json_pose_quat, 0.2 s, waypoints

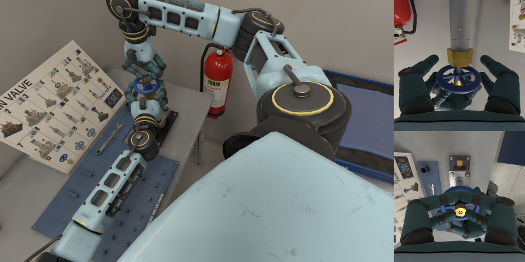R 503 -325 259, 1 0 -100, -95 -31 0, 0, tips 19 -6 110, 19 7 110, -19 18 110, -19 -14 109. L 491 -302 232, 70 -71 -7, 71 70 0, 73, tips 19 45 131, 19 -44 131, -19 -47 131, -19 47 131. Base. Head -52 58. Camera 96 -57 669, 32 -42 -85, -79 -61 0
{"right": {"position": [0.503, -0.325, 0.259], "rotation": [0.001, -0.810, 0.586, -0.003], "gripper": 0.000, "thumb": [0.019, -0.006, 0.110], "index": [0.019, 0.007, 0.110], "middle": [-0.019, 0.018, 0.110], "ring": [-0.019, -0.014, 0.109]}, "left": {"position": [0.491, -0.302, 0.232], "rotation": [0.628, 0.282, 0.676, -0.262], "gripper": 0.073, "thumb": [0.019, 0.045, 0.131], "index": [0.019, -0.044, 0.131], "middle": [-0.019, -0.047, 0.131], "ring": [-0.019, 0.047, 0.131]}, "base": [0.000, 0.000, 0.000], "head": [-0.910, 1.010]}

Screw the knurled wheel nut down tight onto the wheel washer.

{"right": {"position": [0.504, -0.325, 0.258], "thumb": [0.019, -0.006, 0.108], "index": [0.019, 0.006, 0.107], "middle": [-0.019, 0.014, 0.108], "ring": [-0.019, -0.010, 0.108]}, "left": {"position": [0.492, -0.302, 0.231], "rotation": [0.628, 0.283, 0.676, -0.261], "middle": [-0.019, -0.003, 0.123], "ring": [-0.019, 0.003, 0.123]}}
